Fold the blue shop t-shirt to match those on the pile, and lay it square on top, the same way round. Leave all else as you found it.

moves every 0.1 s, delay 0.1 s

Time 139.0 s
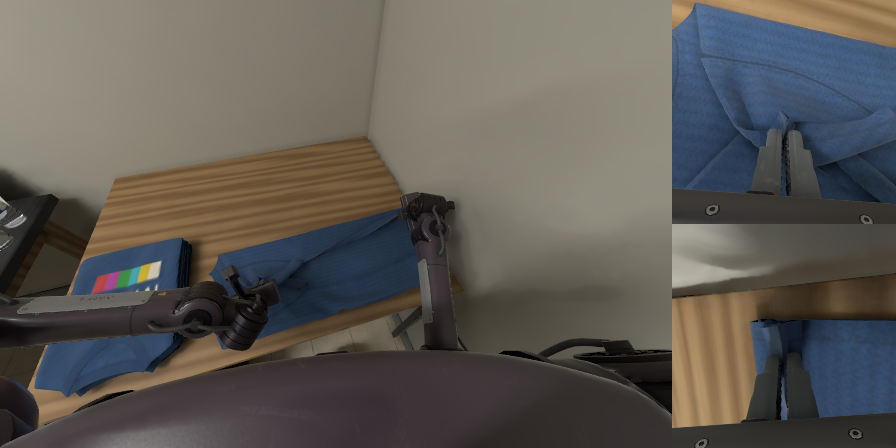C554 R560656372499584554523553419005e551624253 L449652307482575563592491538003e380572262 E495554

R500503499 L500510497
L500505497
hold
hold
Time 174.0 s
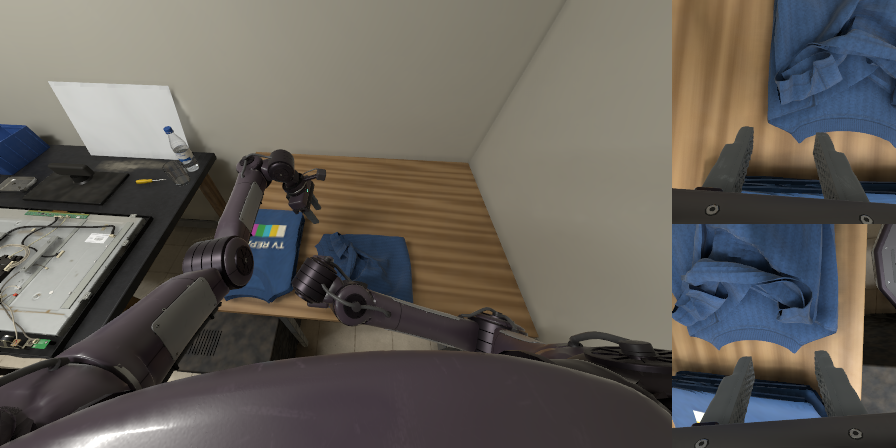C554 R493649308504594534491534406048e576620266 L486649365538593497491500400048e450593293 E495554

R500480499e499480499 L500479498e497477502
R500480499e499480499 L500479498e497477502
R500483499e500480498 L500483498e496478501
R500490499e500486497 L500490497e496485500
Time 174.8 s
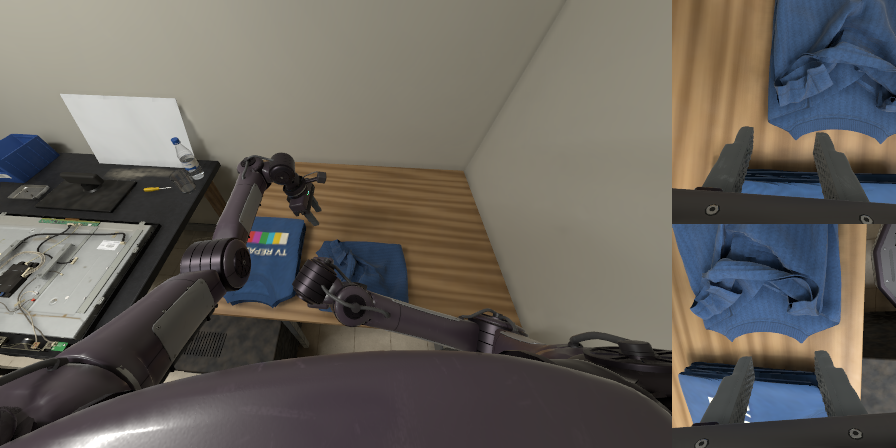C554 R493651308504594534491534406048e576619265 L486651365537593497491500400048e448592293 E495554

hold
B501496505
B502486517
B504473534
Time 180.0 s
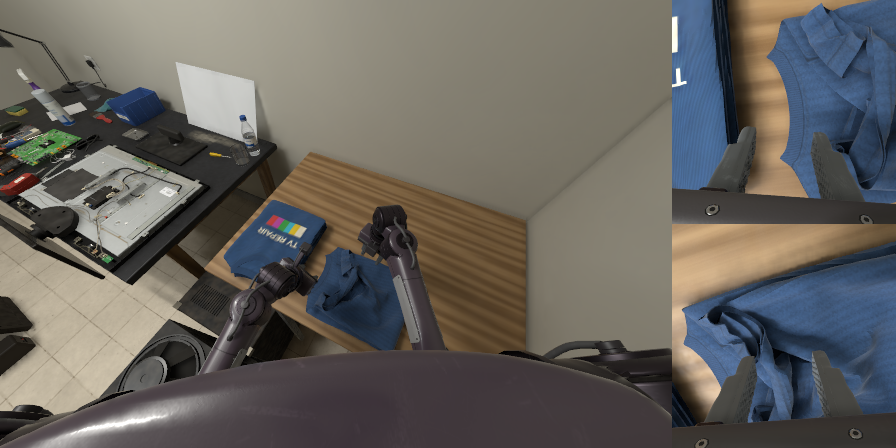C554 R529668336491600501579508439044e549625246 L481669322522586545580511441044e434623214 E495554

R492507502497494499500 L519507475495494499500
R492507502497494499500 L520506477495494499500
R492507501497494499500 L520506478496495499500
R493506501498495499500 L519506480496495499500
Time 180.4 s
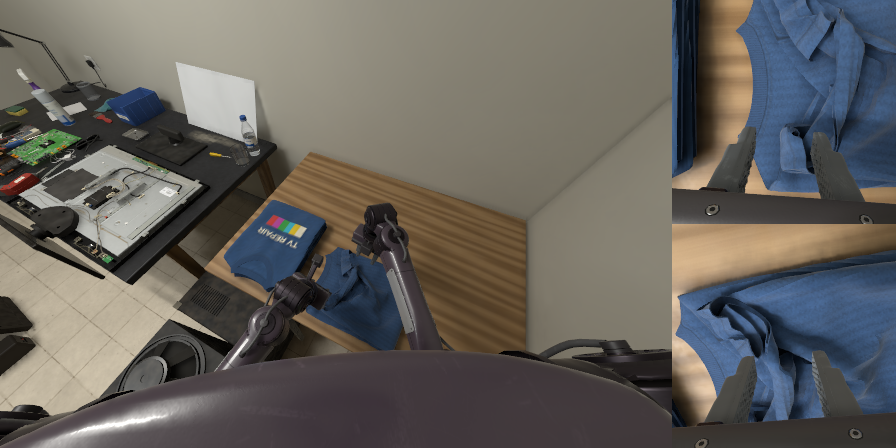C554 R525671337493600495585503447044e548625251 L489672312520589541585505448044e429622214 E495554

R493505501498495499500 L518505481496495499500
R494505501498496499500 L517505482497496499500
R495504501498497500500 L515505485498497499500
R497502500499498500500 L509503491
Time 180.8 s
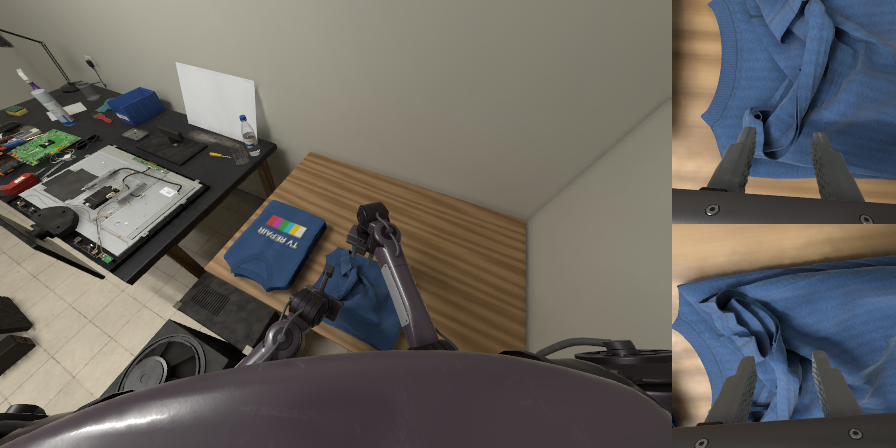C554 R522674338495600492588501453044e547624255 L496675305518591538588501453044e425622217 E495554

L503500497499500500500
hold
hold
hold
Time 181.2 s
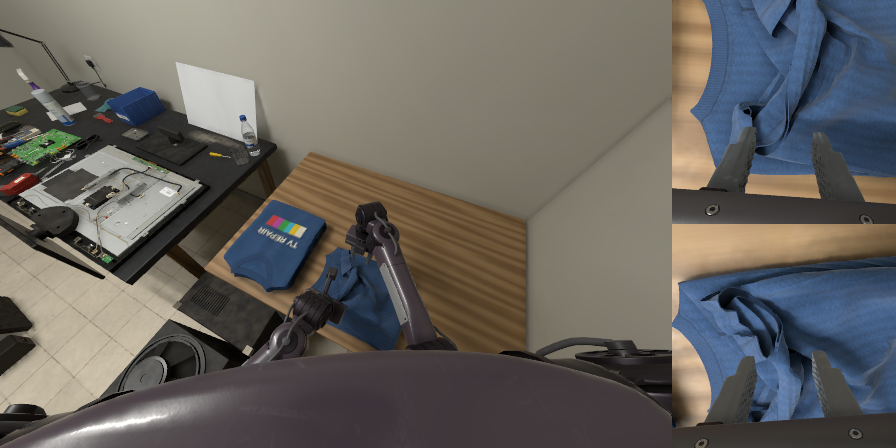C554 R521674338495599491589500454044e547624256 L498676303518591536589500454044e426622218 E495554

hold
hold
L501500501
hold
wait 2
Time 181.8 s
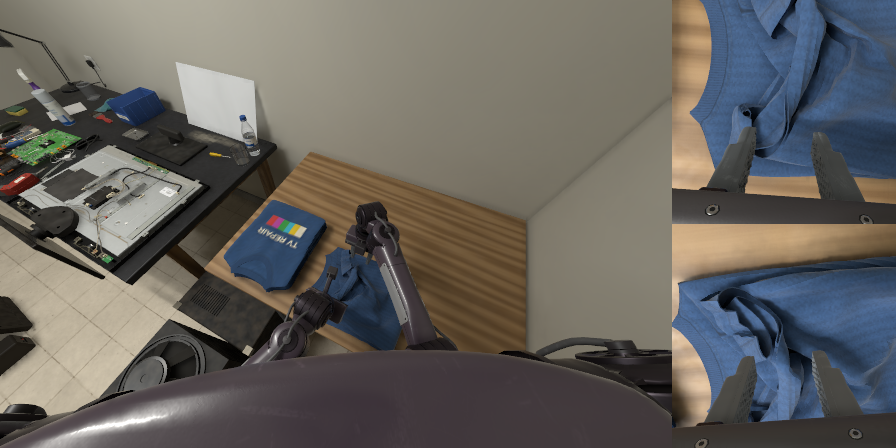C554 R522674338495599491589500454044e547624256 L499676303518591536589500454044e426622218 E495554

R499503498500500500495 L501503499500499500495
R499508498 L502507500499499500500
R499511498 L502509501
R499512498499500501496 L502511500499500501495
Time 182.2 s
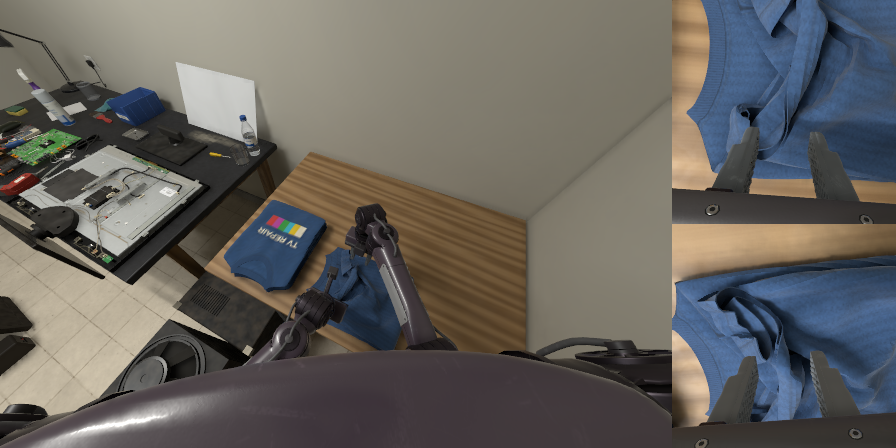C554 R521677338495599491589500454039e547624256 L499678304518592535589500455039e427623219 E495554

R498513497 L502513501498500501500
R498514497 L502513501
R499515497 L501514500
R499515498 L502514500
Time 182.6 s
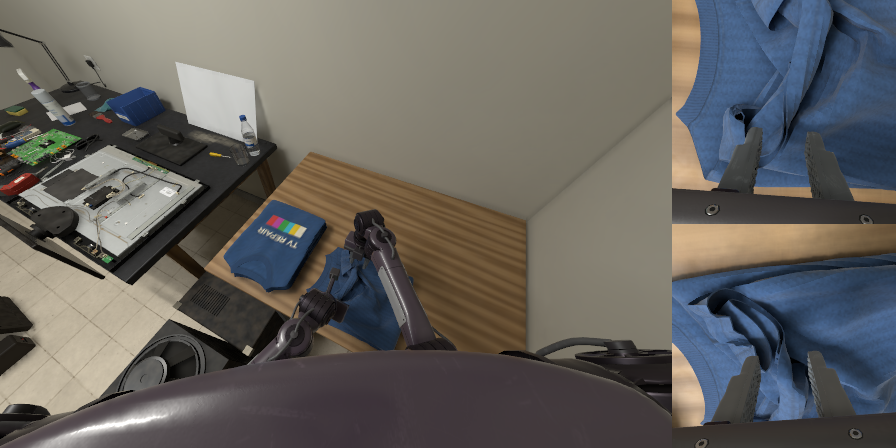C554 R520682337494599489589500454038e547624255 L500683304517593534589500455034e430623219 E495554

R499513498 L502512501
R499512499 L501511501500500500503
R499511499 L500509500
R500508499 L500507500
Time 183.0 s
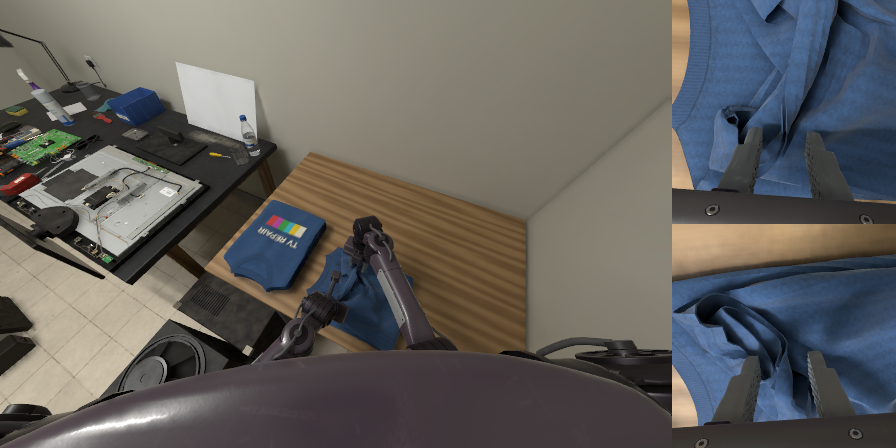C554 R520689337494599489589500454038e547624256 L500689305517593533589500455034e432624219 E495554

R500504498 L500504499
L501501499500500500497
hold
hold
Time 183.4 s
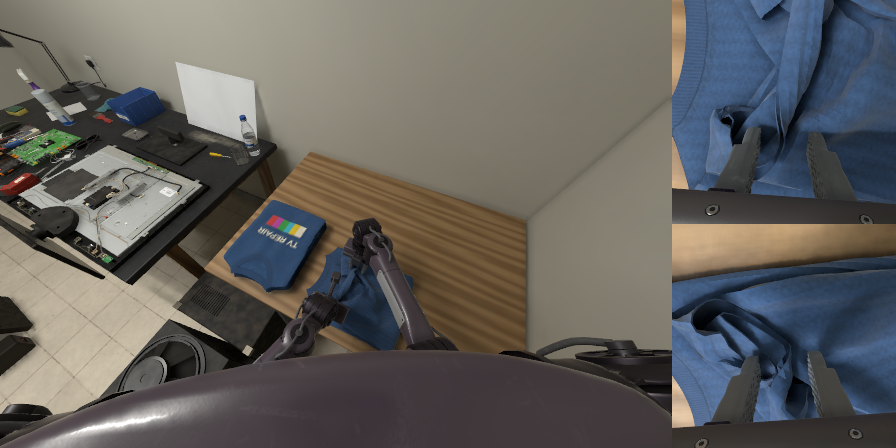C554 R520691337494599490589500454038e547624256 L501691305517593533589500455037e433624220 E495554

hold
hold
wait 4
R500499499500499500497 L500499499500500500497
R500499499500499500497 L500499499500500500497
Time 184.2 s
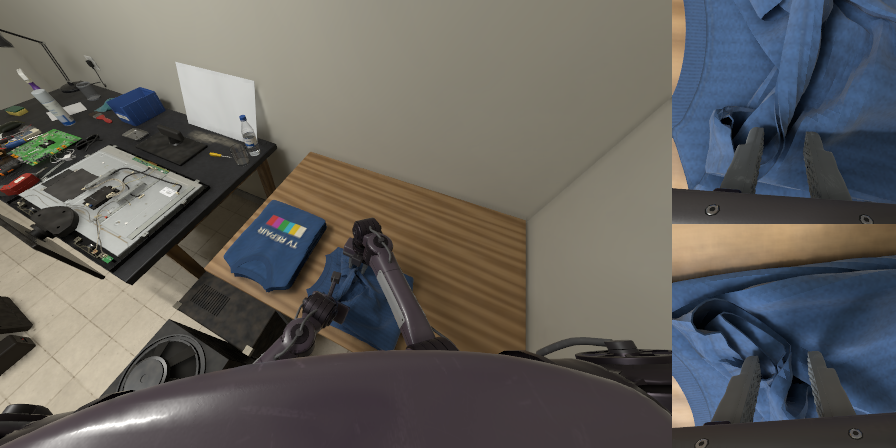C554 R520691337494599490589500454038e547624256 L501691305517593533589500455032e433624220 E495554

R500499499500500500497 L500499499500500500497
R500499499500500500497 L500500499500500500497
R500499499500500500497
L500499499501500500497
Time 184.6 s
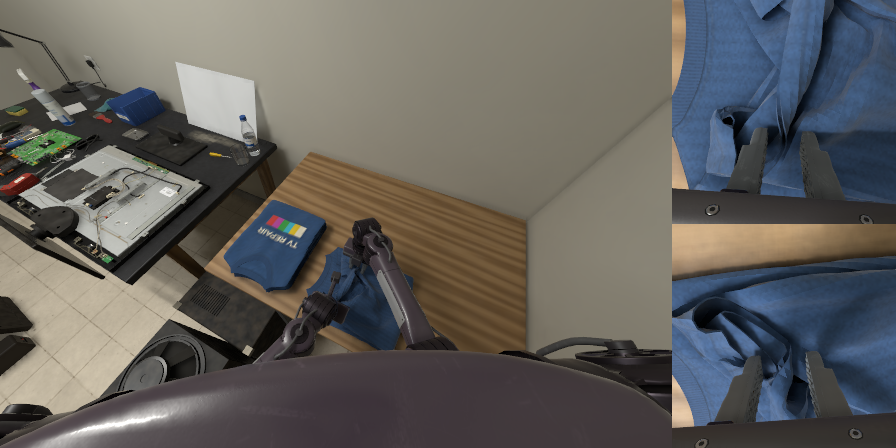C554 R520691337494599489589500455032e547624256 L501691305517593533589500455026e433624220 E495554

R500500500500500500497 L500499499
L500499500500500500497
R500499499500500500497
L500500499500500500497
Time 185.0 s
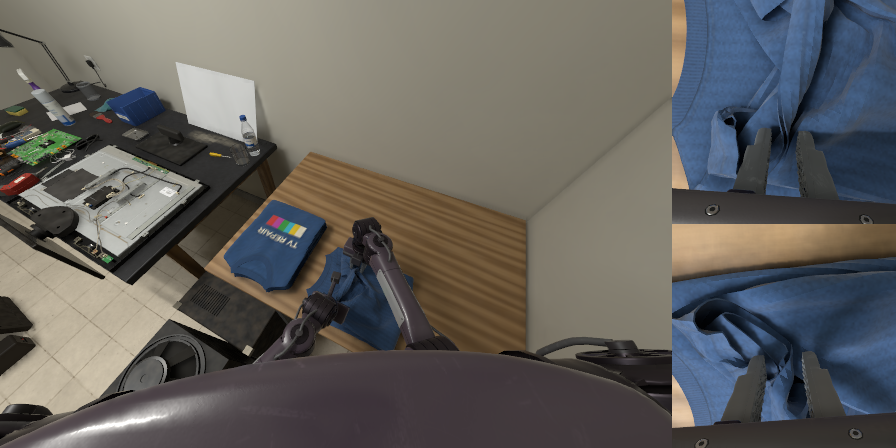C554 R520691337494599489589500455026e547623256 L501691305517593533589500455020e433624220 E495554

R500500498500500500497
R500500499 L500500499500500500497
R500499499500500500497 L500499499
L500499499500500500497
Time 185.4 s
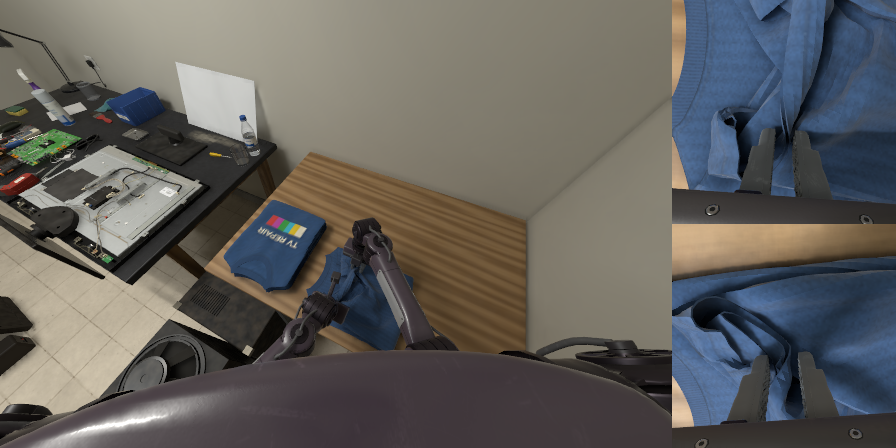C554 R520691337494599489589500455020e547623256 L501691305517593533589500455014e433624220 E495554

R500499499500500500497
L500500499500500500497
R500500499500500500497
L500499499500500500497
